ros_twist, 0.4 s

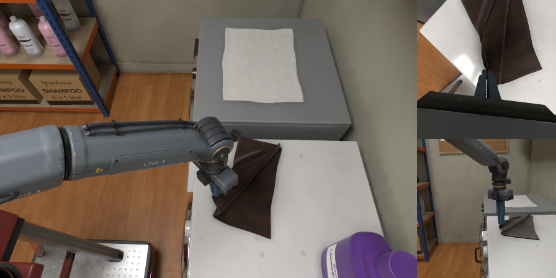R 620 291 894, 5 -4 -100, 68 -73 6, 3. Camera 619 7 1659, -3 52 -86, 100 3 -2

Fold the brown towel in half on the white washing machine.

twist: {linear: {x: 0.145, y: -0.095, z: 0.101}, angular: {x: -0.03, y: -0.04, z: 0.65}}
gripper: {position: 0.000}
